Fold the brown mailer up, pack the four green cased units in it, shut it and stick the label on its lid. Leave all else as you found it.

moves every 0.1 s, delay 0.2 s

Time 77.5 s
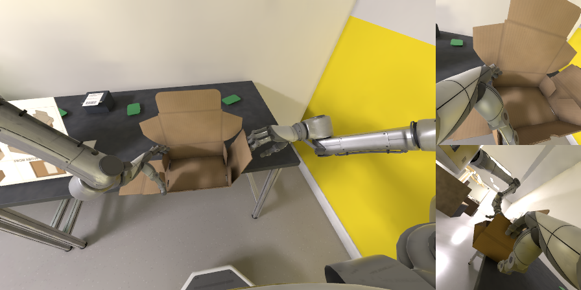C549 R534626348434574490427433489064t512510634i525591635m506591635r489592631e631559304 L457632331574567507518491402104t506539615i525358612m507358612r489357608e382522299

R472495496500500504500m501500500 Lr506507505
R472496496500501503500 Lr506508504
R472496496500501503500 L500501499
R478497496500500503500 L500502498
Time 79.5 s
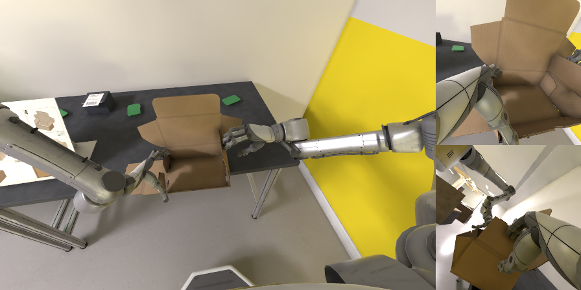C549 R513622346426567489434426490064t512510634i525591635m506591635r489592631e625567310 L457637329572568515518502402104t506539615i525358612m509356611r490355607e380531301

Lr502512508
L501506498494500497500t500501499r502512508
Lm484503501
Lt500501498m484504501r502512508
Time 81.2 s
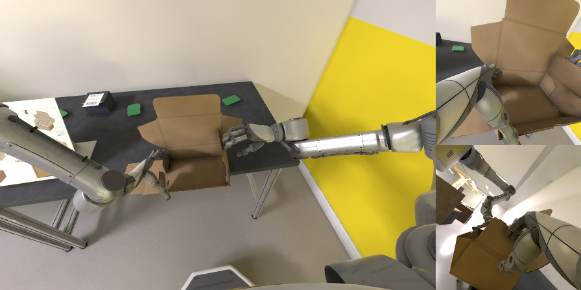C549 R512622347426567489434426490065t512510634i525592635m506591635r489592631e624567310 L457636329572568514518502402104t506531623i525358612m507357612r487356608e381531301

hold
Ri501501500
hold
Lt502485508
Lt502482509
Ri500501501
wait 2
Ri500501500
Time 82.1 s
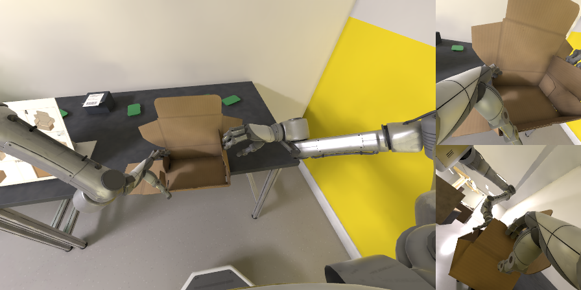C549 R512622347426567489434426490065t512510634i525591636m506591635r489592631e624567311 L457636329572568513518501402104t507524627i525358612m506357612r487356608e381530301

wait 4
Ri500500499
hold
hold
hold
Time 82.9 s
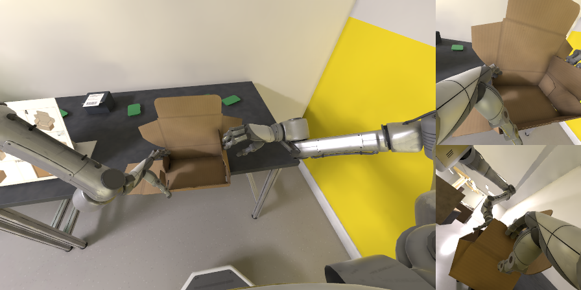C548 R512622347426567489434426490065t512510634i525591636m506591635r489592631e624567311 L457636329572568513518500402104t507523627i525358612m506357612r487356608e381530301

hold
Rm501500500 L501508498495500497500
L501507498494500497500
L501506498494500497500
Ri500500501 L501506498493499497500
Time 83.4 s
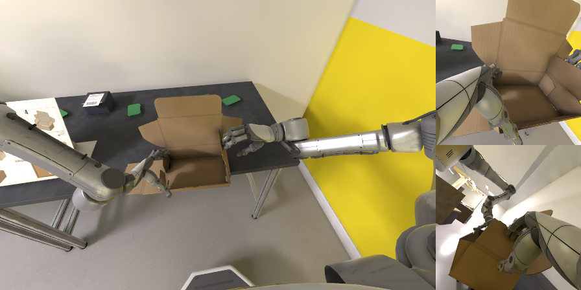C548 R512622347426567489434426490065t512510634i525591635m506591635r489592631e624567311 L457636329572568512517499402104t507522628i525358612m507357612r487356608e381529301

L501506498
hold
Lt501492503
Lt501489504
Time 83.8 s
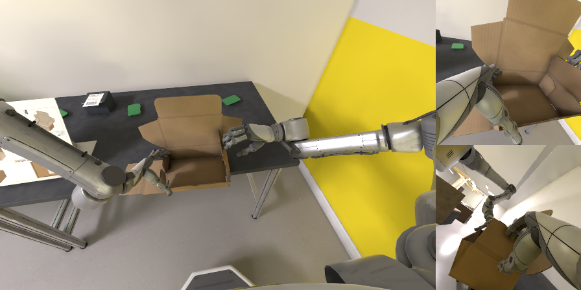C549 R513622347426567489434425490065t512510634i525591636m507591635r489592631e624567310 L457635329572569512518498402104t508518630i525358612m507357612r487356609e382528301

Lt501488504
hold
hold
Lt500498501
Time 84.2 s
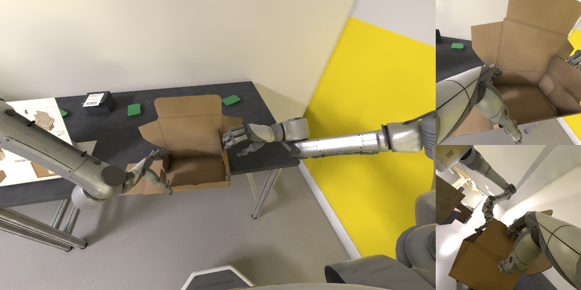C549 R513622347426567489434426490064t512510634i525591636m507591635r489592631e625567310 L457635329572569511518497402104t508513632i525358612m506357612r487356609e382528301

Ri500501499 Lt501495501
hold
hold
hold
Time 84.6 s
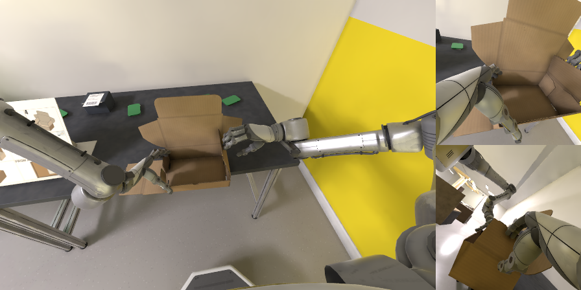C549 R513622347426567489434426490065t512510634i525591635m507591635r489592631e624567310 L457635329572569511518497402104t508513631i525358612m506357612r487357609e382527301

Rm499500500
hold
Ri500500501
hold
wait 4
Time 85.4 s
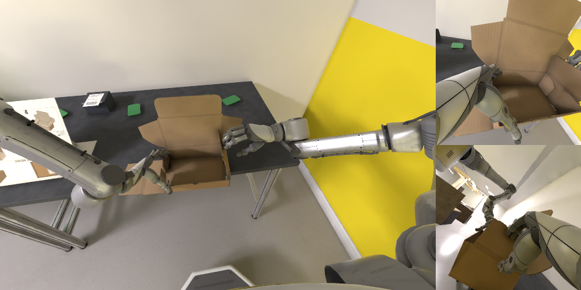C549 R513622347426567489434426490064t512510634i525591636m506591635r489592631e624567310 L457635329572569511517497402104t508513631i525358612m506357612r487356609e382527301

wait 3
L501508498495500497500
Ri501501499 L501507498494500497500
L501506498493499497500
L502506497493499497500
Ri500501500 L502506497
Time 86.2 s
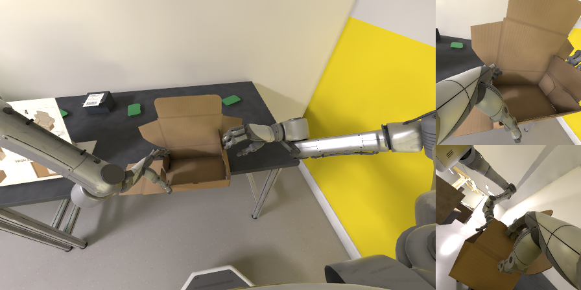C549 R513622347426567489434426490064t512510634i525591635m506591635r489592631e624567311 L457635329572569510517496402104t509511631i525358612m506358612r487357609e382527301

Lt500497502
L501507497494500496500t500496502
hold
Lt500497501
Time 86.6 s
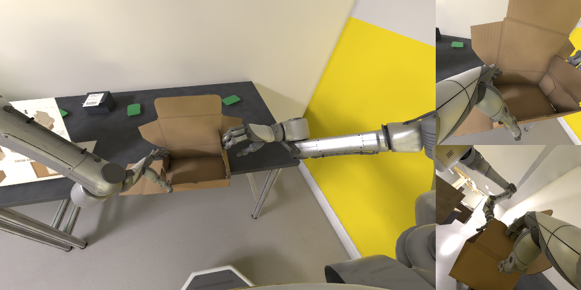C549 R512622346426567489434426490065t512510634i525591635m506591635r489592631e624567310 L457635329572569510518495402104t509509633i525358612m506358612r487357609e382526301

Ri500501501
L501506497493500497500t500501500
Lt501496500
Lt502484502
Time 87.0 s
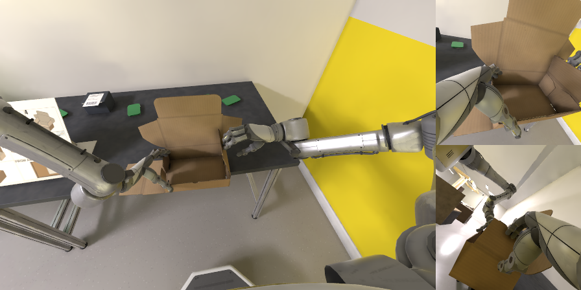C549 R513622347426567489434426490065t512510634i525592635m506591635r489592631e624567310 L457635329572568510518495402104t509507634i525358612m507358612r487357609e382526300

Ri499500500 Lt504472504
Lt503478504
hold
hold
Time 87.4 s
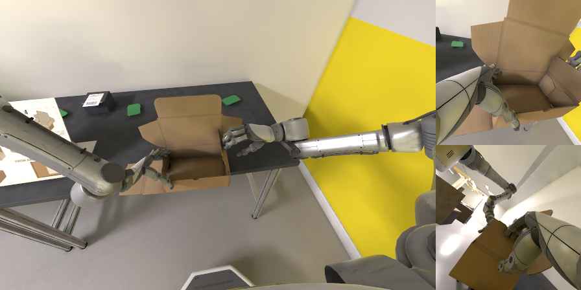C549 R513622346426567489434426490064t512510634i525591636m506591635r489592631e624567310 L457634329572569509518495402104t512490637i525358612m506358612r487357609e382526300

hold
Ri500501499 L501507497
hold
hold
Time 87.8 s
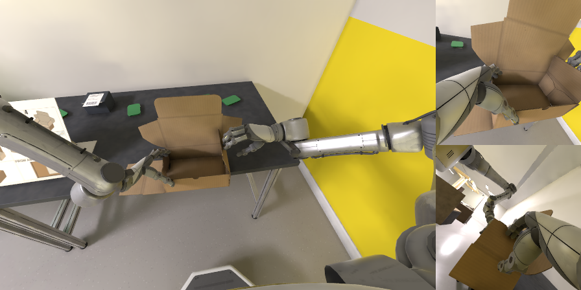C549 R512622346426567489434426490064t512510634i524591636m506591635r489592631e624567310 L457635329572569509518495402104t512486637i525358612m506358612r487357609e382526300

hold
Ri501500500
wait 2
Ri500500501
hold
R498500494
R496501485i500501500
R494501477
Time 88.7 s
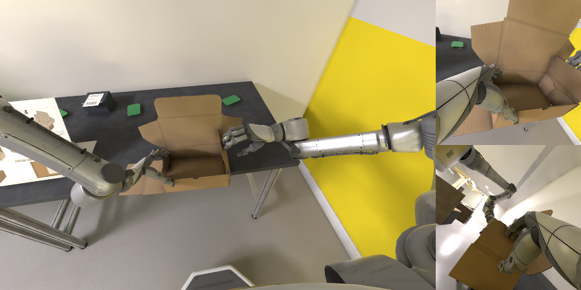C549 R512622347426567489434426490064t512510634i525591636m506591635r489592631e624567310 L457635329572569510518495402104t512486637i525358612m506358612r487357609e382526301

R494501474
R491502478500500498500
R485505485500500495500
R481507492501500492500m501500500
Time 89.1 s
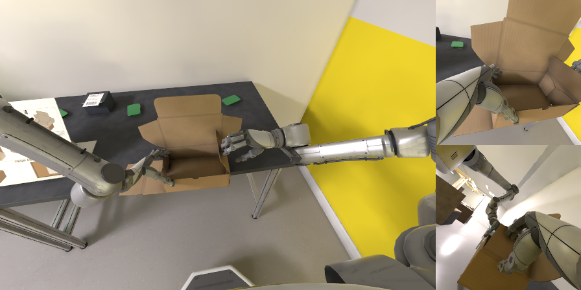C549 R511622337426567490434426490064t512510634i525591636m506591635r489592631e627568307 L457635329572569510518495402104t512486637i525358612m506358612r487357609e382526301

R483508496502500487500
R486507497503500483500m501501501
R488506498503500482500
R489506498502500482500m500502501
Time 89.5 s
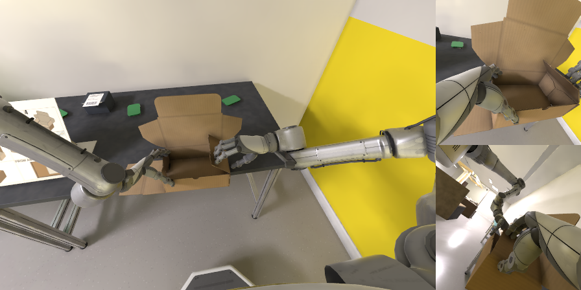C549 R505625334434575491426434490064t512510634i525592636m506590635r489592631e625567310 L457635329572569510518495402104t512486637i525358612m507358612r487357609e382526301

R491507499502500481500i500499500
R493507499503499481500t500501500
R493508499503499481500r500499500
R495507500502500484500t500505500i500498500m500498500r500496500
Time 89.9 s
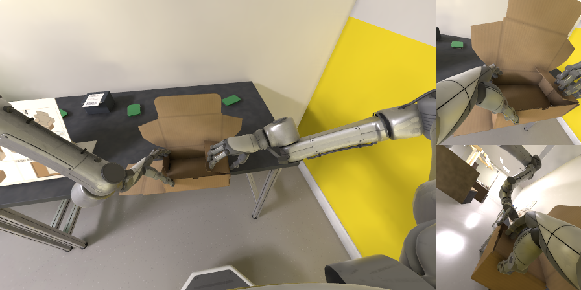C549 R502629334456589494411455488065t512509634i525592636m507591635r489592631e618555318 L457635329572569510518495402104t512486637i525358612m506358612r487357609e382526301

R497503500501500491500t500507500i500497500m500497500r500494500
Rt500508500i500497500
Rt500508500i500497500m499496500r500496500
Rt500506500i500499500m500497500
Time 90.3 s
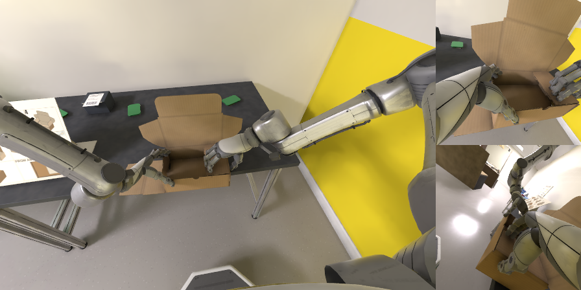C549 R502632334475597497404475487064t512510634i525589636m507591635r489589631e608542325 L457635329572569510518495402104t512486637i525358612m507358612r487357609e382526301

Rt500503500
Ri500501500
R499502500500500499500t500510499i500497499m500496499
R500504500500499498500t501516498i499494499m500495499
R500506500501499496500t501518498i499492499m500493499r500499500
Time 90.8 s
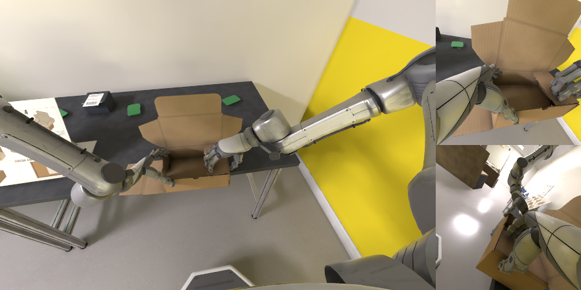C549 R501632334475597497404475487061t512511634i525587636m507590635r489585631e607542325 L457635329572569510518495402104t512486637i525358612m507358612r487357609e382526301

R499509500501499495500t501518498i499492500m500493500r500497500
R499512500501499494500t501519498i500491500m500493500r500495500
R499514501501498493500t501519497i500491499m500493499r500495500
R499514501501498493500t501518497
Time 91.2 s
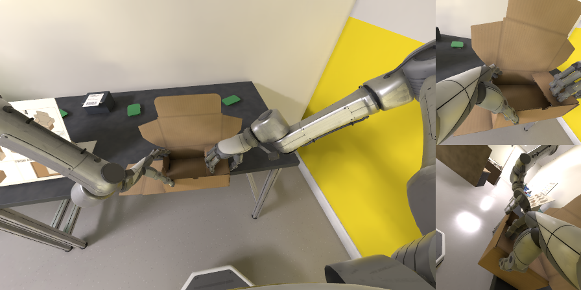C549 R502634334480598497403480486050t513517634i524583635m507584635r489584631e604540327 L457635329572569509518495402104t512486637i525358612m506357612r487356609e382526301

R500513501501499494500t501517497
R500514500501499496500t501520497i499491499m500495500r500499500
R500514500500499497500t501520496i499491499m500495500r500496500
R500514500500500497500t501520496i499491499m500494500r500495500
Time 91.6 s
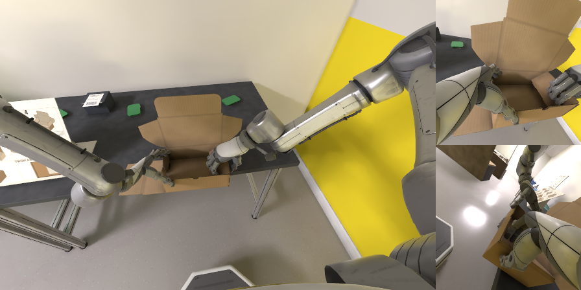C549 R504639335489599498402489484038t514523633i525577634m507578634r489579631e598536330 L457635329572569509518495402104t512487637i525358612m507357612r487356609e382526301

R500513500500500497500t501522494i500492498m500494499r500494500
R500511499t500522494i500493498m500495499r500495500
R499506499t500522494i500493499m500495499r500496500
R500504499t500521494i499493499r500497500
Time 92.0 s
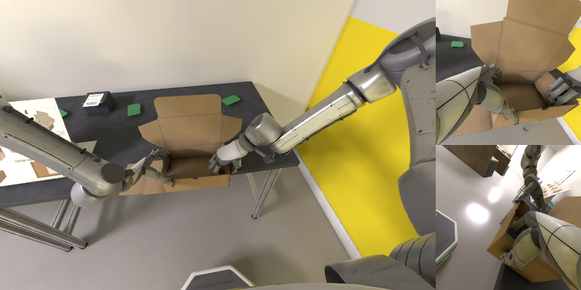C549 R505643335494600499402494483023t515530632i524568633m507571634r489574631e595537332 L457635329572569509518495402104t512487637i525358612m506357612r487356609e382526301

R500503499t500521493i499492498m500497499
R500502499t500523493i499489497m499495499r500497500
R500501499t500524492i499487496m499494498r500497500
R501500499t499524491i499486495m500493498r500497500
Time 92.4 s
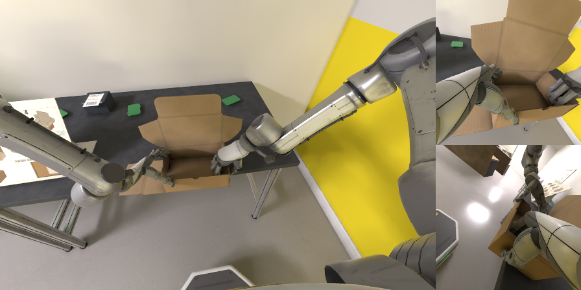C549 R506644336494600499402494483017t516534632i524568634m507568633r489570631e595537331 L457635329572569509518495402104t512487637i525358612m507357612r487356609e382526301

R501499499t499525490i498484494m500491497r500497500
R501498499t499526490i498483494m500490497
R501497499t499526490i498482494r500495498
R502497499t499527489i498481493m499489496r500494498
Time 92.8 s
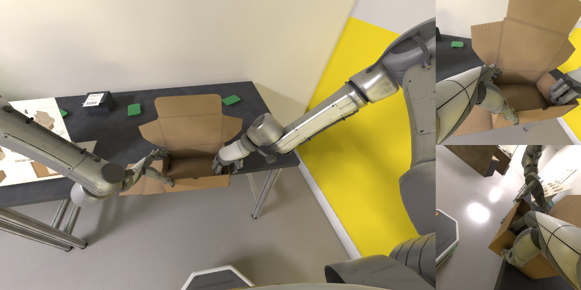C549 R507643335494600499402494483015t516537632i524568634m507568634r489567631e596536331 L457634329572569509518495402104t512487637i525358612m507357612r487356609e382526300

Rt499528488i498479492m499487495
R501498499t499529488i498478492
Rt498529487i498477491m500486494
Rt498531486m500486494r500494498
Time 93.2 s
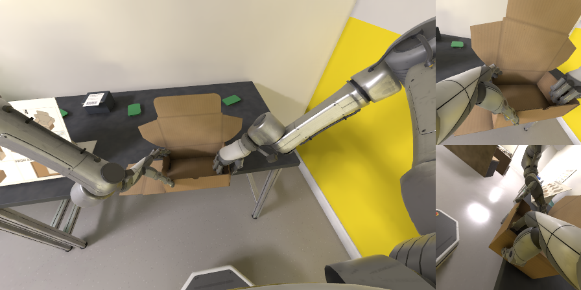C549 R507643335494600499402494483013t517538632i524568635m506567635r489566631e597535330 L457634329572568509518495402104t512488637i525358612m507357612r487356609e382526300

Rt498531486i497477491
Rt498531486m499486493
Rt497531486
Rt497531486m499485493
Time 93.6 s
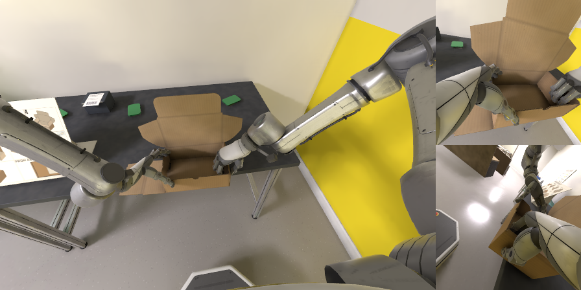C549 R507642335494600499402494483012t517538632i524567635m507566635r489565631e597535330 L457634329572568509518495402104t512488637i525358612m506357612r487356609e382526300

Rt497531486 Lt500497500m491502501r502507505
Rt496531486
Rt496531486
Rt496530486
Rt495530486 Lr502507505
Rt495530486 Lt500498500m493501501r501504503
Rt495530486
Rt494530486 L502502498
Rt494530486m500485492 L502493498
